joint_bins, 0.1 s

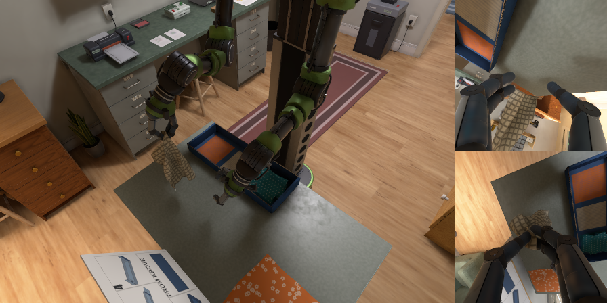R joints -32 25 95 -30 -81 -147, 614 50 315, 14 -7 -99, -98 13 -14, 0, tips 0 -7 147, 12 7 148, -12 6 148. L joints 13 2 94 16 -61 -145, 551 230 134, 13 -62 -77, 79 53 -30, 52, tips 0 35 146, 12 -34 147, -12 -34 147. Torso joints 790. Base. Camera 828 678 950, -38 -52 -77, -75 65 -7

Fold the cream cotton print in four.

126 128 126 123 127 125 0 128 128 128 128 128 128 128 128 128 128 126 129 129 132 126 105 128 128 128 128 128 128 128 128 128 128 128 128 128
